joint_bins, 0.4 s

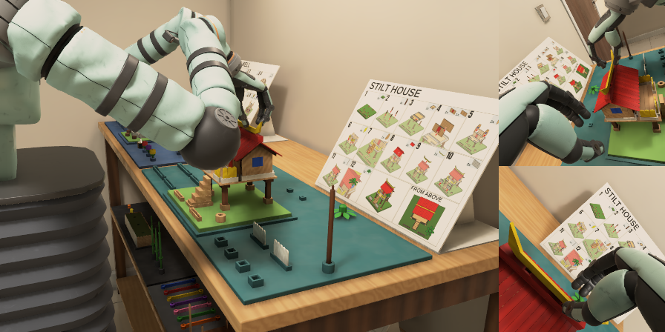R joints 54 20 -43 111 65 -134 110, 482 -22 202, 8 0 -100, 100 0 8, 17, tips 13 25 104, 17 54 105, 3 54 105. L joints 41 48 -14 104 117 -97 23, 468 178 241, -18 -26 -95, -61 78 -10, 30, tips 12 -18 105, 18 -61 105, 4 -60 106. Torso joints 304. Base. Camera 77 -902 388, 40 87 -28, 91 -41 0

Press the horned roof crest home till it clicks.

118 143 115 155 78 161 126 53 128 128 128 128 128 128 128 128 128 128 128 128 128 128 128 128 95 128 128 128 128 128 128 128 128 128 128 128 128 128
